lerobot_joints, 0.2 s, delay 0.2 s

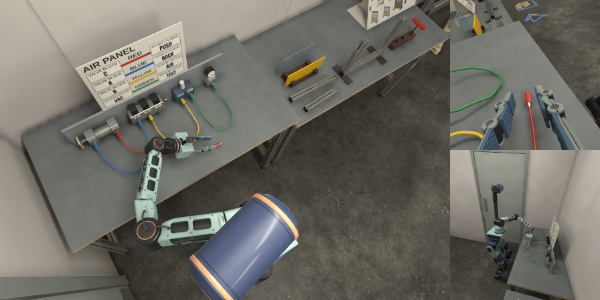R joints -73 93 -76 105 40 62 -95, 442 -50 73, -11 -81 -58, -99 13 1, 37. Torso joints 389. Base. Camera -42 223 1376, 30 -23 -93, -52 -85 4
{"j1.pos": -73.0, "j2.pos": 93.4, "j3.pos": -76.1, "j4.pos": 104.7, "j5.pos": 40.4, "j6.pos": 62.2, "j7.pos": -94.5, "grip.pos": 27, "t1.pos": 389.3, "forward.pos": 0.0, "left.pos": 0.0, "turn_left.pos": 0.0}

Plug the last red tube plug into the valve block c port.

{"j1.pos": -71.9, "j2.pos": 94.1, "j3.pos": -75.5, "j4.pos": 103.7, "j5.pos": 40.8, "j6.pos": 62.8, "j7.pos": -93.3, "grip.pos": 27, "t1.pos": 389.7, "forward.pos": 0.1, "left.pos": 0.0, "turn_left.pos": 0.0}
